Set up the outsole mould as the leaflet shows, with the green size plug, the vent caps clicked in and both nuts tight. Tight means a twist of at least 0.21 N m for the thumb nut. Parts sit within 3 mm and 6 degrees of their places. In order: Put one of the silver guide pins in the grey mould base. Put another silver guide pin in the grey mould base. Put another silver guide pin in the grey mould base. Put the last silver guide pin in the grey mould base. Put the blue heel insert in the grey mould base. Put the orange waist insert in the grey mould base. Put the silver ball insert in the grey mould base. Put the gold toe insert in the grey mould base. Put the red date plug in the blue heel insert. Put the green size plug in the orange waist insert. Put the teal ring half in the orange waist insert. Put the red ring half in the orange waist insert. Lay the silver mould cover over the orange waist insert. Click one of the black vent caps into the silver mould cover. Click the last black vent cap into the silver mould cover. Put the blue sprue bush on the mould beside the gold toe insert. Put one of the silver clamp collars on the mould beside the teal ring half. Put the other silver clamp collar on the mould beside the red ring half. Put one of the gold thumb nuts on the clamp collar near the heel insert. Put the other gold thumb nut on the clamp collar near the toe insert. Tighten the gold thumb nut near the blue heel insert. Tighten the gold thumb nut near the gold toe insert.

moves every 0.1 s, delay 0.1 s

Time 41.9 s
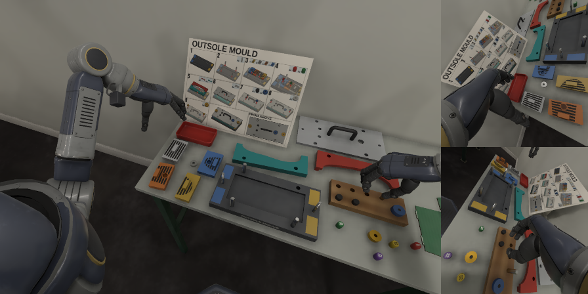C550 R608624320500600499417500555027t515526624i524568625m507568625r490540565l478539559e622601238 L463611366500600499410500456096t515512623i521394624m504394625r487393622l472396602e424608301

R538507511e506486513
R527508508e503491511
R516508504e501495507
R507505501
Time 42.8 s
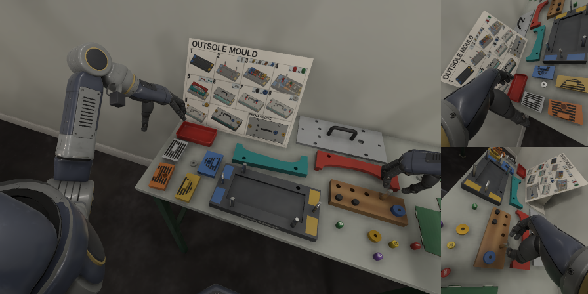C550 R624628325500600499417501555027t515526624i524568625m507568625r490540565l478539559e624594244 L463611365500600499410500456096t515512623i521394624m504394625r487393622l472396602e424608301

hold
R499499499
hold
R499500499
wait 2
R500506499
R501512499
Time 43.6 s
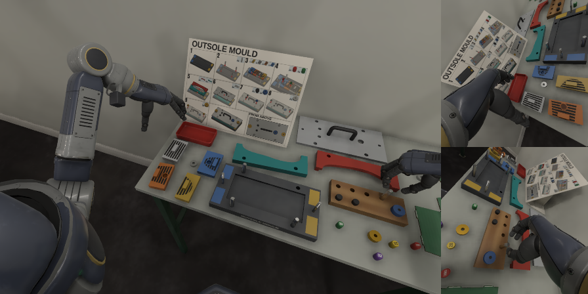C550 R624629325500600499417501555027t515526624i524568625m507568625r490540565l478539559e624595244 L463611365500600499410500456096t515512623i521394624m504394625r487393622l472396602e424608301

R500514498
R500513499
R500511499
R499510499
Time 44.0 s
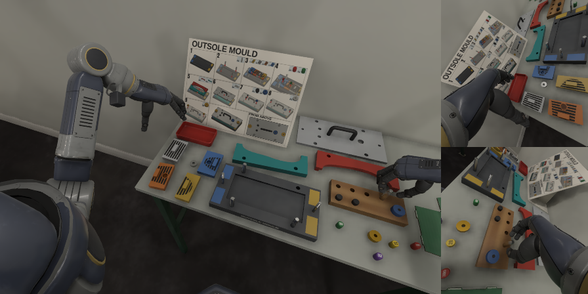C550 R624635325500600499417501555027t515526624i524568625m507568625r490540565l478539559e623597243 L463611365500600499410500456096t515512623i521394624m504394625r487393622l472396602e424608301

R499506499
hold
hold
Rt500505500i499496500m500496500
hold
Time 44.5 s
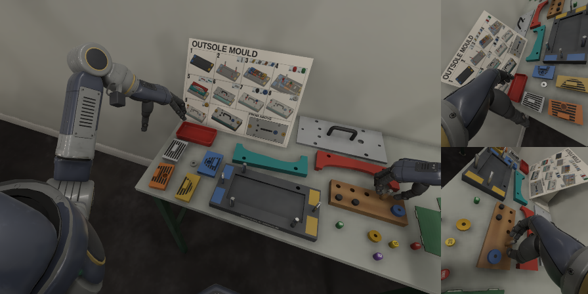C550 R624637325500600499417501555027t515526624i524568625m507568625r490540565l478539559e622598243 L463611365500600499410500456096t515512623i521394624m504394625r487393622l472396602e424608301

Rt500505500i500496500m500496500
Rt500504500i500496500m500496500
Rt500504500i500496500m500496500
Rt500504500i500495500m500496500
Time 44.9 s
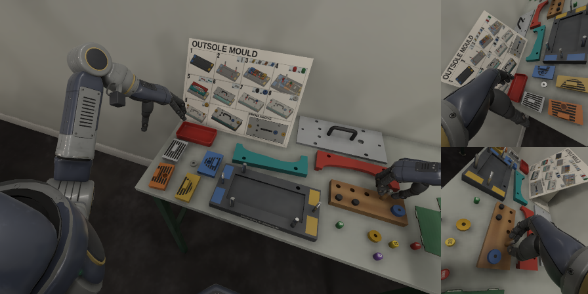C550 R624637325500600499417501555015t515532624i524562625m507562625r490540565l478539559e622598243 L463611365500600499410500456096t515512623i521394624m504394625r487393622l472396602e424608301

Rt500504500i500495500m500496500
Rt500505500i500495500m500496500
Rt500505500i500495500m500496500
Rt500500499i500498500m500495500
